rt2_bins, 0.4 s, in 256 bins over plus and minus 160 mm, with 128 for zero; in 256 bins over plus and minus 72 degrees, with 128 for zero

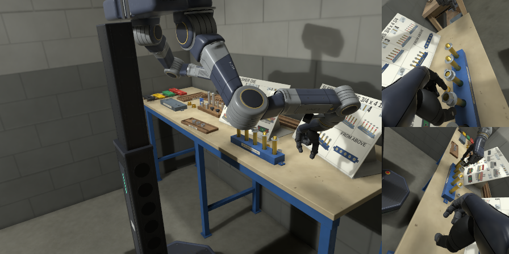R 376 -406 144, 0 0 -100, 14 99 0, 23, tips 16 20 124, 15 73 125, 7 43 74, -10 41 66, -22 39 60. L 438 -9 126, 0 0 -100, -34 94 0, 26, tips 15 -18 124, 15 -75 125, 7 -44 74, -10 -40 66, -22 -39 60. Base. Camera -357 -979 595, 43 83 -35, 87 -48 -8

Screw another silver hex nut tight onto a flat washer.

0 128 128 128 128 128 128 194 128 128 128 128 128 128 128 128 128 128 128 128 128 128 128 128 127 129 128 128 193 186 128 128 128 128 128 128 128 128 128 128 128 128 128 128 128 128 128 128
